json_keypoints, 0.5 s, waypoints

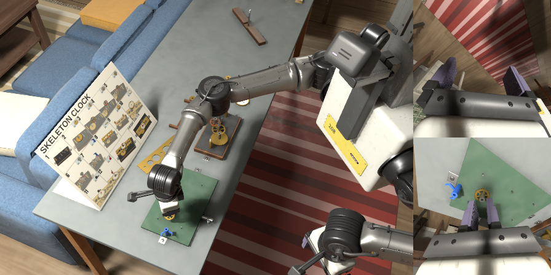R 650 -49 882, 0 0 -100, -6 -100 0, 19. L 377 311 1086, 0 0 -100, 0 -100 0, 94. Base. Camera 731 486 1946, -22 -56 -80, -93 36 0
{"right": {"points": [650.1, -49.4, 1002.1, 651.1, -29.4, 882.2, 648.6, -68.8, 882.1]}, "left": {"points": [377.3, 310.9, 1205.7, 377.3, 254.1, 1085.6, 377.3, 368.1, 1085.8]}, "base": [0.0, 0.0, 0.000]}

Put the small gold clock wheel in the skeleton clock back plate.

{"right": {"points": [651.9, -49.6, 971.9, 653.2, -29.7, 852.0, 650.4, -69.1, 851.9]}, "left": {"points": [377.2, 310.7, 1205.6, 377.3, 253.7, 1085.6, 377.3, 367.7, 1085.6]}}
